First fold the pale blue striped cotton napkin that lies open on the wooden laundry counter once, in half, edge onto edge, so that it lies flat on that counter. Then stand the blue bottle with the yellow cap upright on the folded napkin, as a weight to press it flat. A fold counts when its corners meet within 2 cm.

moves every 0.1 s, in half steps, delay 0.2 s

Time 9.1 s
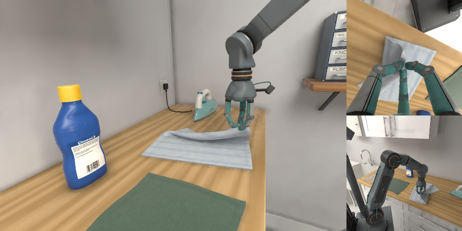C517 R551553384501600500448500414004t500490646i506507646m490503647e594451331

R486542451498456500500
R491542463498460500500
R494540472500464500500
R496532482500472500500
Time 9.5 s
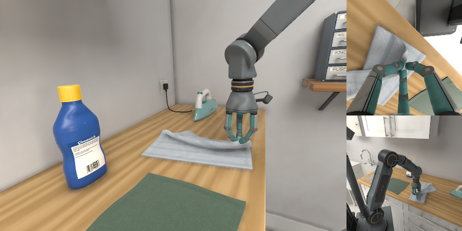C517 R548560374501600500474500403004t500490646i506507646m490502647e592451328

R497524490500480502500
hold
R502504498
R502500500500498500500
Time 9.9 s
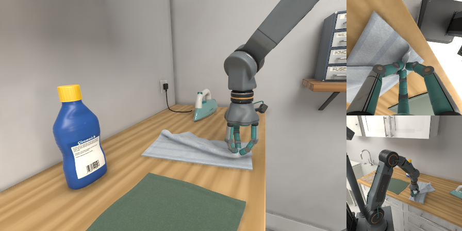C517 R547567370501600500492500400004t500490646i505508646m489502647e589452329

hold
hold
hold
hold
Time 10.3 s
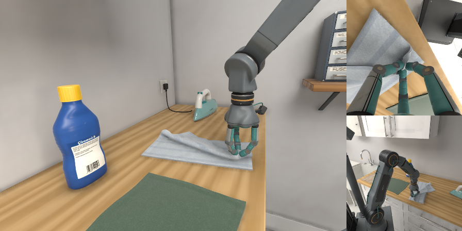C517 R547567370500600500495500400004t500490646i505508646m489502647e589452329

R502498500
R504496500
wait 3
Ri476481478
R502498498t500514490i485487486m521492484
R502496496t500496497i503497496m502503495
R503496494t500483500i517505500m488511499
R505496492t500481502i519507502m486512501
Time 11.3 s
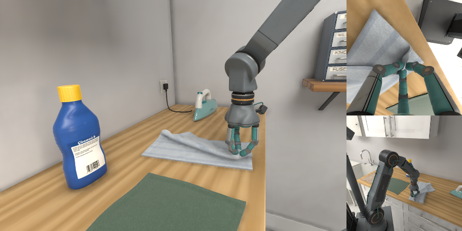C517 R547567369500600500495500400004t500490646i505508646m489502647e589452329

R505496490t500484502i518507502m485512502
R505496488t500495500i508504501m494505501
R505496488i502501500m499501500
R505496490t500502500i499500500
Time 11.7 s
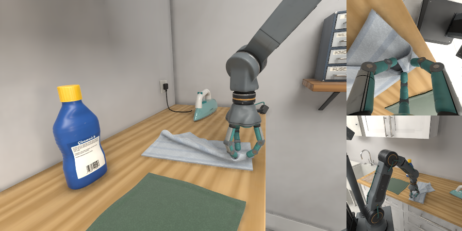C517 R547567368500600500495500400038t500472647i523513646m477513646e590451328

R505492488
R508478479
R510460471500502500500
R503434484500508502500
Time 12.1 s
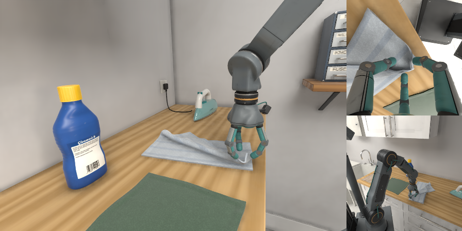C517 R548566366500600500495500400041t500472646i525514646m475515646e591450326

R487418511500514502500
R464432553500526502500
R447460587498536500500
R437484610498544500500
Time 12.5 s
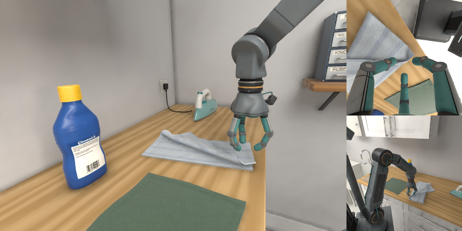C517 R548556363499600500491500400040t500472646i525514646m476514646e596447320

R434494616498546502500
R432500616500546502500
R433510614502544502500
R433522614502542502500
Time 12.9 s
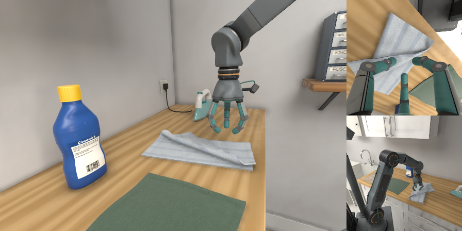C517 R537551381499600499466499406040t500472646i525514646m476514646e588453331

R435532612502540504500
R435540610500538504500
R437542608502538504500
R439546608502536502500
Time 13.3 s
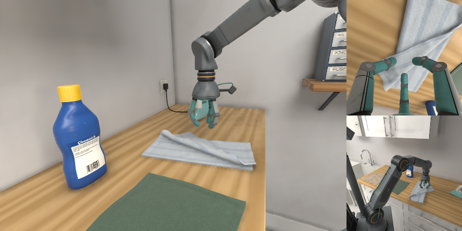C517 R525554401498600500443499418040t500472646i525514646m476514646e576467346

R440546601502532502500
R451546582500524502500
R465540559502518504500
R481524534
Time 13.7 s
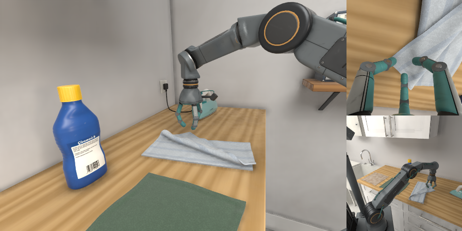C517 R513562420498600500426499433040t500472646i525514646m476514646e566489361

R493508515502504502500
hold
R502498500
hold
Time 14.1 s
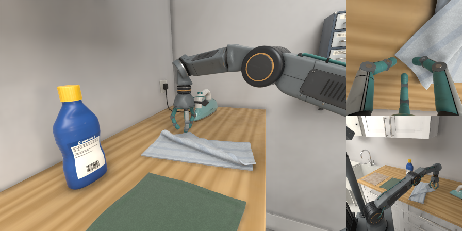C517 R508568428497600501421498439040t500472646i525514646m476514646e561506368

hold
R502502498
R502506496
R502508496
R502510496
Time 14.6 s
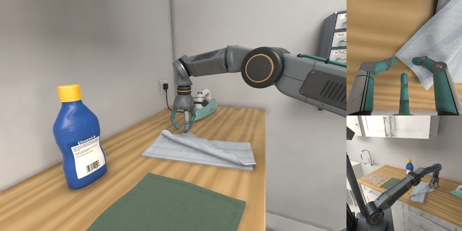C517 R508568428497600501421498439040t500472646i525514646m476514646e561506368

R504510496
R504510496
R504510498
R502512498
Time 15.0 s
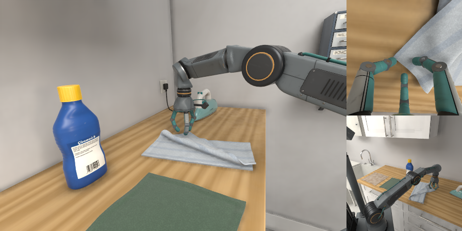C517 R508570428497600501421498439040t500472646i525514646m476514646e561505367

R502512500
R502512498
R502498500
hold
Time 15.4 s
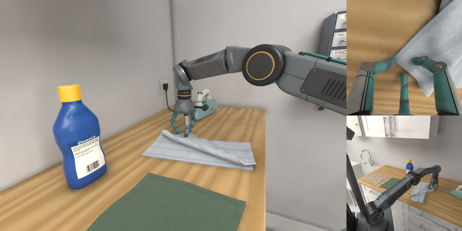C517 R508572428497600501421498439040t500472646i525514646m476514646e561505367

Ri500499501
hold
hold
Rt500499501
Rt500500501i498499500
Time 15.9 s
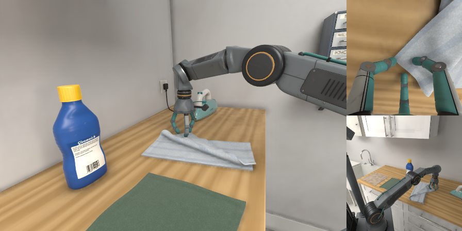C517 R508572428497600501421498439040t500472647i524514647m476514646e561505367

R504500496t500505500i495497500m504498500
R503502490t500506500
R503502488t500506500i496497500m504498500
R503502488t500505500i496497500m504498500
R503504490t500505500i496498500m503498500
R503504490t500505500i496498500m504497500
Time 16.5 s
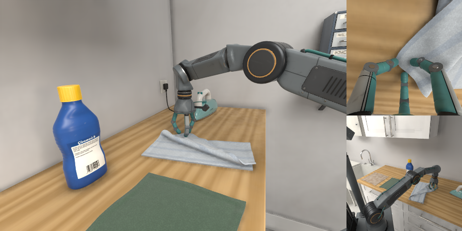C517 R508572427497600501421498439030t500478647i519511646m479513646e562503366

R501502490t500505500i497498500m504497500
R501502490t500504500i497498500
R501504492t500504500i497498501m504498500
R501504490t500504500m504498500
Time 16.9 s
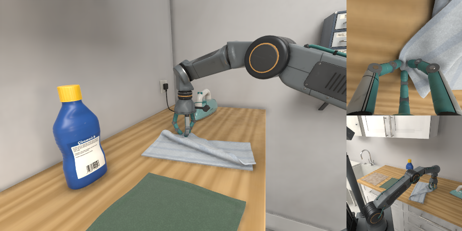C517 R509572425497600501421498439018t500485646i514509646m483510646e562500365

R501502490t500504501i497498501m504498500
R501504490t500504501i497498501m505498500
Rt500504500i497498500m505497499
R501504494t500500499i496497500m505497500
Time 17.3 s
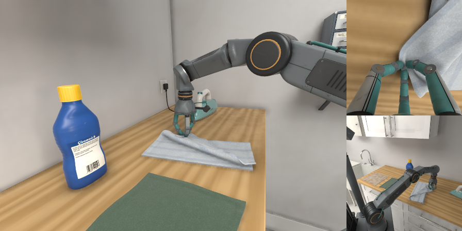C517 R509572424497600501421498439009t500489646i510506646m487508647e562498364

Rt500500499i497498499m506497499
Ri500499499m507497499
Rm508497499
Rt500506497i492495496m510496495
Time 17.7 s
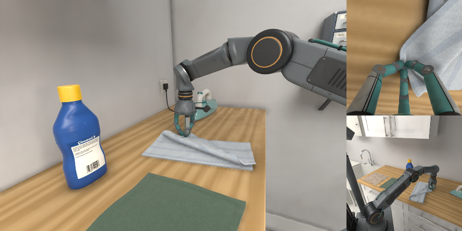C517 R509572423497600501421498439006t500489647i508505647m489505648e562497364

Rt500515492i481489488m520489486
R502498500t500523486i472484478m529484475
R502492498500502500500t500523485i471483477m530484474
R500482496500508502500m530484475
R493464489500516502500
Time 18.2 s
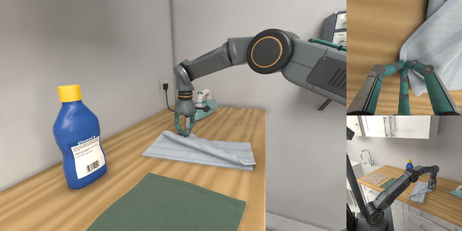C517 R509572423497600501421498439003t500490646i508505646m491504648e562497364

R486448481500522502500
R471438470500528502500
R458434457500532504500
R445442446500532504500
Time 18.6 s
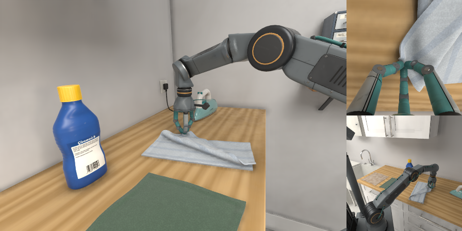C517 R507567421496600502416498446002t500491646i508504646m491504647e562495362

R439452439500532504500
R432470434500532502500
R430486430498534502500
R432506432498534504500
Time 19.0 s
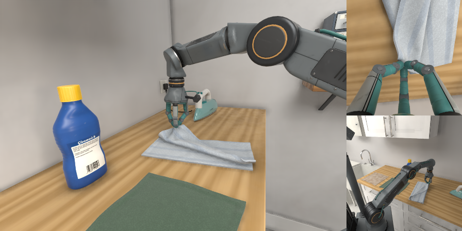C517 R498557413495600503407496463002t500491646i508504646m491504647e559492357

R434524435500536504500
R445538442500534504500
R458548451500532504500
R475544466500526504500
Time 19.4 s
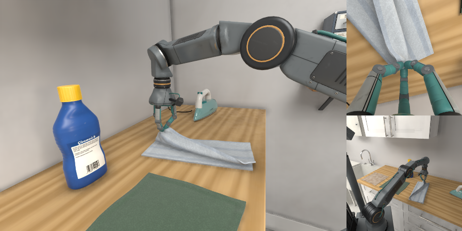C517 R485557401494600504401494484002t500491646i508504646m491504647e552494350

R488538479500520504500
R495524488500512502500
R499512494
hold
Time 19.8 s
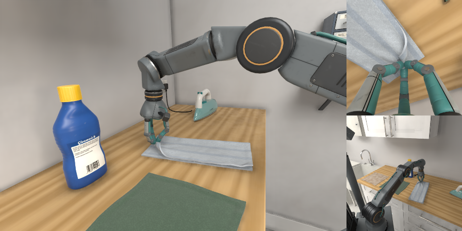C517 R479566394493600505400493502002t500491646i508503646m492505647e549495347

hold
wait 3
R502496500t500518489i476487482m525486480
Rt500503496i492497493m508496491
R498494498t500486500i510507500m490506498
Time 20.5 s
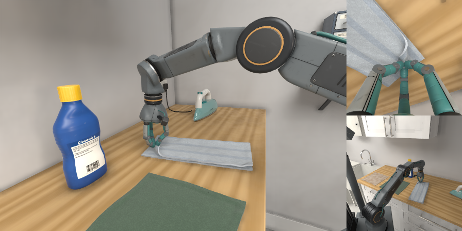C517 R479568393493600505400493504002t500491646i508503646m492505647e548495346

R496494496t500482501i516510501m485509500
R493494493t500481502i518512502m482510501
R493496493t500492501i510506501m490506501
R493496493i503502500
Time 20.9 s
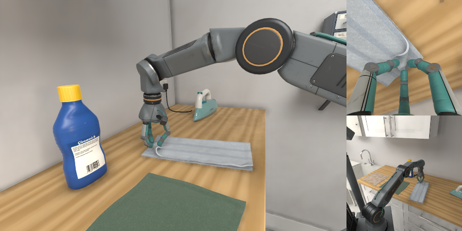C517 R478567393493600505400492504028t500476646i519510646m482510646e548495346

R493496493t500501500
R493494493m501500500
R493492491
R487484487500500502500
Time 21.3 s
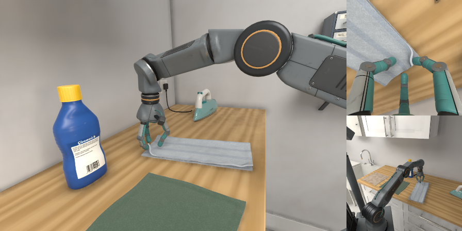C517 R476567392493600505400492504041t500471647i525514646m475514646e547496346

R481470484503500506500
R480444482505500508500
R491422485507500509500
R520416496502502504500
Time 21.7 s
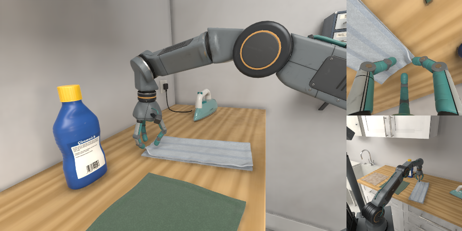C517 R473564389491599506401491504040t500472647i525514646m476514646e546497344

R547424506498502498500
R559444513495500492500
R553460514493500493500
R535480509496500494500
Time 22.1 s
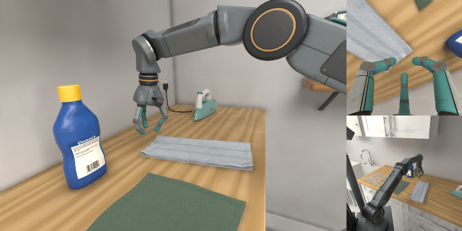C517 R477550389489599507401489505040t500472647i525514646m476514646e550489342

hold
hold
hold
R492508497500500502500
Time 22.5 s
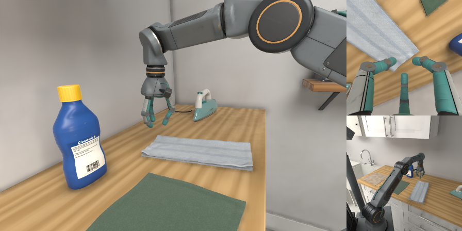C517 R483546391492600505400492505040t500472647i525514646m476514646e553486343

R477520494502500504500
R459538489505500508500
R445548489507500509500
R435560488507500513500
R429568486507500513500
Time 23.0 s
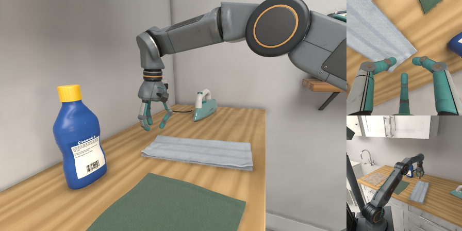C517 R479550390490599506401490505040t500472647i525514646m476514646e551488343

R441570489507500511500
R459566491505500510500
R480552496
R494538499
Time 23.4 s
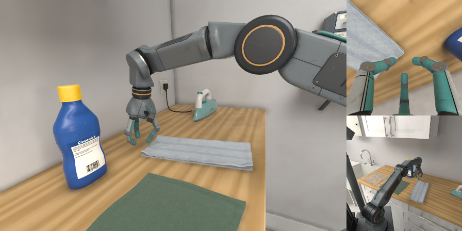C517 R466562388484598510401483504040t500472647i525514646m476514646e545496342

R500520500
hold
R502502500
hold
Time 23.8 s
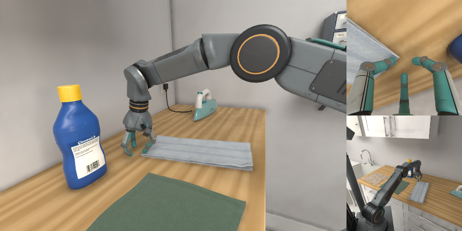C517 R464570387481598511402481504040t500472647i525514646m476514646e543499342

hold
R502496500
R504482498
R512466497
R533452491500500500500
R561450487498500498500
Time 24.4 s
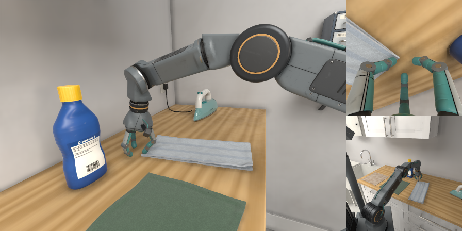C517 R464570387481598511402481504040t500472646i525514646m476514646e544498341

R591464480497500494500
R612480474495500492500
R624492469495500490500
R628496469493500491500
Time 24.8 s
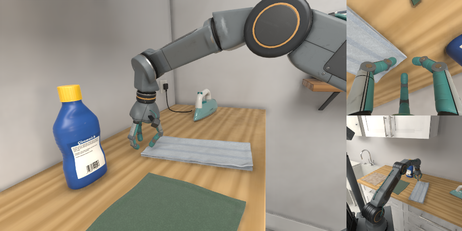C517 R473562385482598511402482504040t500472647i525514646m476514646e551485339

R628498471493500491500
R628498471493500491500
R628496471495500488500
R628496469495500488500
